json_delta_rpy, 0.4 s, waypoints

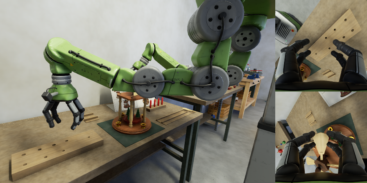R 606 52 1016, 29 44 -85, -40 -75 -52, 30, tips 18 -23 146, 18 22 146, -18 24 146, -18 -25 146. L 431 505 920, 0 -1 -100, 74 67 0, 63, tips 19 39 146, 18 -39 147, -18 -39 147, -18 38 146. Base. Camera -91 635 1160, 71 -67 -22, -68 -74 5

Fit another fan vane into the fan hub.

{"right": {"position": {"x": -8.5, "y": 4.4, "z": -0.9}, "rotation": {"roll": 0.0, "pitch": 0.1, "yaw": 0.0}, "grip": 0.12, "thumb": {"thumb_x": -0.1, "thumb_y": 5.1, "thumb_z": -1.5}, "index": {"index_x": 0.0, "index_y": -8.1, "index_z": -2.3}, "middle": {"middle_x": 0.0, "middle_y": -9.8, "middle_z": -2.5}, "ring": {"ring_x": 0.0, "ring_y": 10.2, "ring_z": -2.6}}, "left": {"position": {"x": 0.1, "y": -0.1, "z": 0.0}, "grip": 0.49, "thumb": {"thumb_x": 0.0, "thumb_y": 0.4, "thumb_z": 0.0}, "index": {"index_x": 0.0, "index_y": 0.1, "index_z": 0.1}, "middle": {"middle_x": 0.0, "middle_y": 0.1, "middle_z": 0.1}, "ring": {"ring_x": 0.0, "ring_y": 0.3, "ring_z": 0.0}}}
